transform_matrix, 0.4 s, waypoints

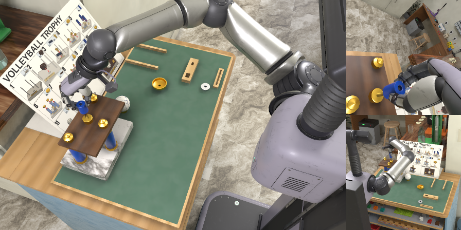R 597 21 240, 0 0 -100, 82 58 0, 12, tips 13 25 104, 20 50 105, 5 49 105, -9 36 47. Base. Camera 207 372 866, 19 -53 -83, -94 -33 -1
matrix: -0.577 0.817 0.000 0.597 0.817 0.577 -0.001 0.021 -0.001 -0.001 -1.000 0.240; gripper: 0.012; thumb: 0.013 0.025 0.104; index: 0.020 0.050 0.105; middle: 0.005 0.049 0.105; ring: -0.009 0.036 0.047
base: 0.000 0.000 0.000

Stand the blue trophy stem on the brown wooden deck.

matrix: -0.577 0.817 0.000 0.597 0.817 0.577 -0.001 0.021 -0.001 -0.001 -1.000 0.228; gripper: 0.000; thumb: 0.016 0.038 0.100; index: 0.018 0.041 0.102; middle: 0.005 0.044 0.103
